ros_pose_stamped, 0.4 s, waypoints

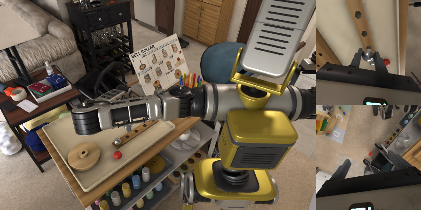R 297 -358 294, 0 0 -100, 0 100 0, 110. L 206 446 92, 0 0 -100, -97 -25 0, 35. Base. Camera -483 281 858, 74 2 -67, 3 -100 0
right_pose: {position: {x: 0.2974, y: -0.3584, z: 0.2937}, orientation: {x: 0.000, y: 1.000, z: 0.000, w: 0.000}}
right_gripper: {position: 0.1100}
left_pose: {position: {x: 0.2057, y: 0.4462, z: 0.0922}, orientation: {x: -0.791, y: 0.612, z: -0.002, w: 0.000}}
left_gripper: {position: 0.0347}
base: {forward: 0.0000, left: 0.0000, turn_left: 0.000}

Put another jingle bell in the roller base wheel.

right_pose: {position: {x: 0.2977, y: -0.3584, z: 0.2939}, orientation: {x: 0.000, y: 1.000, z: 0.000, w: 0.000}}
left_pose: {position: {x: 0.2985, y: 0.3489, z: 0.1499}, orientation: {x: -0.813, y: 0.582, z: 0.001, w: 0.000}}
left_gripper: {position: 0.0312}
base: {forward: -0.0001, left: 0.0000, turn_left: 0.000}
